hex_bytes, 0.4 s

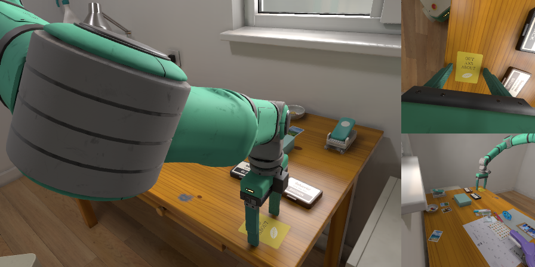R 95 539 486, -1 100 0, 60 0 80, 95. Camera 1274, -5 50 86, 100 10 0

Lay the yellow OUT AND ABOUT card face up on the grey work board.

8067F685A7FE8087F04F2
